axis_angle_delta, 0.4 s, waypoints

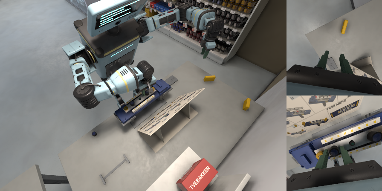R 442 -34 195, -1 0 -100, -16 -99 0, 38. L 500 459 246, 0 1 -100, 79 -61 -1, 36. Base. Camera 833 -331 887, -46 32 -83, 64 76 -7

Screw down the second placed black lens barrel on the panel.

right position: 0.0 0.0 0.0; rotation: 0.04 -0.03 1.00 1.0; gripper: 0.0
left position: 0.0 0.0 0.0
base: 0.0 0.0 0.0
